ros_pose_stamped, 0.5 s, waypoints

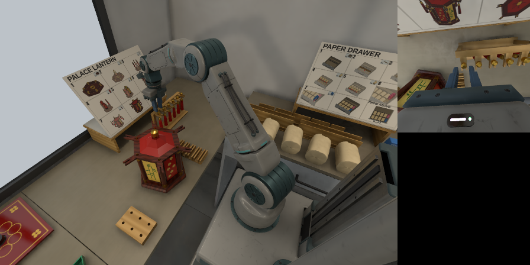R 635 -216 974, 0 0 -100, -1 -100 0, 25. Base. Camera 101 339 1525, 34 -63 -70, -87 -49 1
pose: {position: {x: 0.6355, y: -0.2155, z: 0.9744}, orientation: {x: -1.000, y: 0.005, z: 0.000, w: 0.001}}
gripper: {position: 0.0248}
base: {forward: 0.0000, left: 0.0000, turn_left: 0.000}

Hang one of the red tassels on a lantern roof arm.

pose: {position: {x: 0.6361, y: -0.2164, z: 0.9449}, orientation: {x: -1.000, y: 0.004, z: -0.001, w: 0.001}}
gripper: {position: 0.0249}
base: {forward: 0.0001, left: 0.0000, turn_left: 0.000}
